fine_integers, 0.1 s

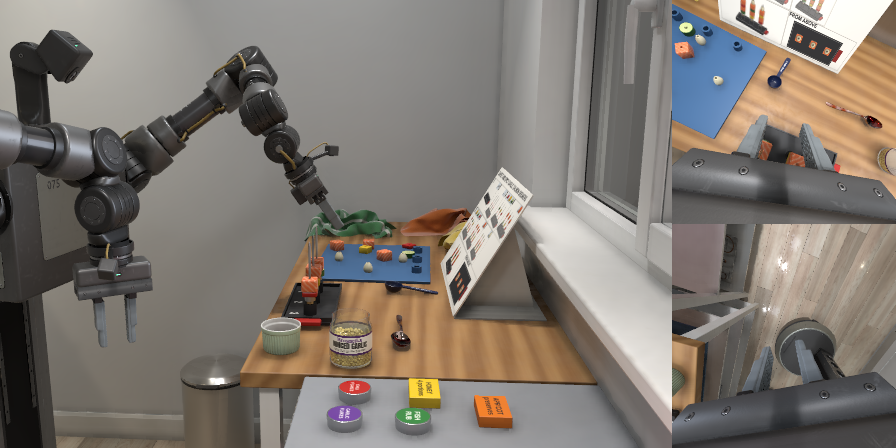R 400 -268 102, 0 0 -100, -71 -71 0, 32. L 580 301 183, 50 24 -83, 42 -91 -1, 45. Base. Camera 1056 -1172 511, -30 93 -21, 95 31 0
40011,-26817,10195,29013,-12030,-22,3221,58029,30114,18316,-28196,-6219,-8523,4533,0,0,0

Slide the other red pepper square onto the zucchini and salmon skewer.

39999,-26802,10224,29010,-12029,-14,3221,58684,35787,16962,-27540,-7310,-8518,4533,-6,-2,-5
